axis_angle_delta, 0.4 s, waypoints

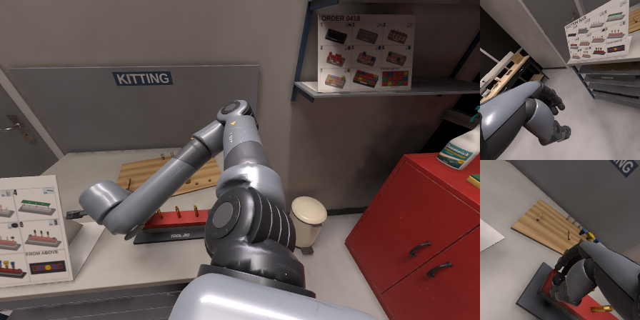R 459 -358 928, -1 0 -100, 33 -95 0, 31, tips 17 23 123, 26 71 125, 6 71 124, -13 40 65. L 450 301 1128, 0 0 -100, -96 29 0, 32, tips 17 -22 124, 26 -71 124, 6 -71 124, -13 -40 67. Base. Head -77 36. Camera 70 -85 1416, 18 -78 -59, -98 -22 0

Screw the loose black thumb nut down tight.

right position: -0.3 0.2 0.0; rotation: 0.01 0.00 1.00 50.6; gripper: 3.1; thumb: 0.0 0.0 0.0; index: 0.0 0.0 0.0; middle: 0.0 0.0 0.0; ring: 0.0 0.0 0.1
left position: 0.0 0.0 0.1; rotation: 0.54 -0.83 0.11 0.1; gripper: 3.2; thumb: 0.0 0.0 0.0; index: 0.0 0.0 0.0; middle: 0.0 0.0 0.0; ring: 0.0 0.0 -0.1
base: 0.0 0.0 0.0
